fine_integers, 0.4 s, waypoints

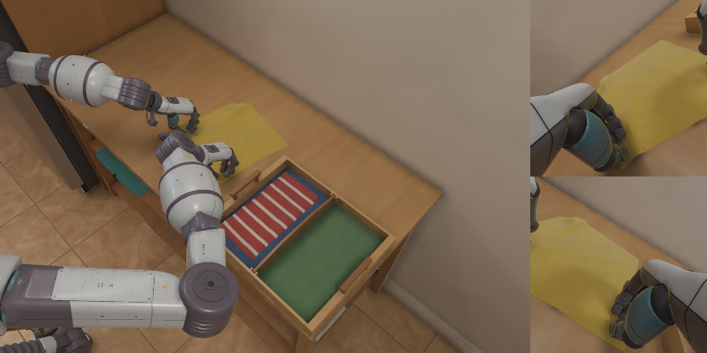R 757 -143 21, 3 0 -100, 98 -18 3, 10, tips 22 44 153, 30 74 155, 6 75 154. L 797 75 21, 3 0 -100, -98 18 -3, 10, tips 21 -44 153, 30 -74 155, 6 -75 154. Base. Camera 292 -826 1114, 41 42 -81, 70 -71 -1
75659,-14273,2067,24003,19916,365,1040,2175,4364,15270,2969,7426,15490,585,7462,15421,79669,7476,2056,-19960,23966,-346,959,2125,-4431,15253,2979,-7390,15464,573,-7470,15441,0,0,0

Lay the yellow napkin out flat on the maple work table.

72211,-14890,1883,24024,19946,232,1621,2058,3729,15384,2968,7438,15410,587,7467,15418,76240,6717,1714,-19995,24014,-245,1559,2231,-3776,15476,2961,-7421,15522,574,-7515,15446,14,-8,4
